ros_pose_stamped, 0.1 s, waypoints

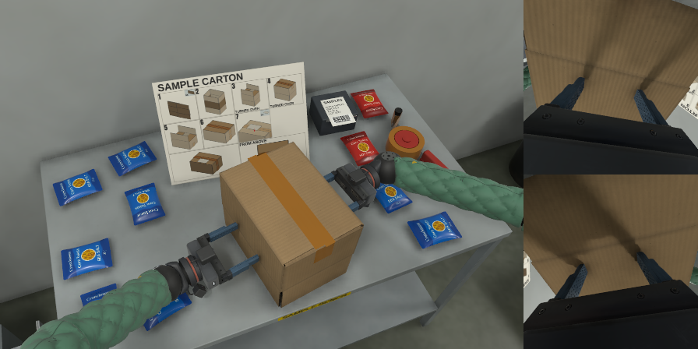R 779 -32 132, -14 99 0, -99 -14 0, 90. L 746 204 131, 14 -99 0, 99 14 -1, 90. Base. Camera 240 385 1110, 55 -25 -80, -39 -92 2
right_pose: {position: {x: 0.7792, y: -0.0320, z: 0.1322}, orientation: {x: -0.535, y: 0.463, z: 0.534, w: 0.462}}
right_gripper: {position: 0.0899}
left_pose: {position: {x: 0.7459, y: 0.2037, z: 0.1312}, orientation: {x: 0.462, y: 0.537, z: -0.464, w: 0.532}}
left_gripper: {position: 0.0900}
base: {forward: 0.0000, left: 0.0000, turn_left: 0.000}

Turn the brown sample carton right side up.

right_pose: {position: {x: 0.7794, y: -0.0297, z: 0.1325}, orientation: {x: -0.539, y: 0.462, z: 0.531, w: 0.462}}
left_pose: {position: {x: 0.7468, y: 0.2029, z: 0.1302}, orientation: {x: 0.462, y: 0.537, z: -0.464, w: 0.531}}
base: {forward: 0.0001, left: 0.0000, turn_left: 0.000}
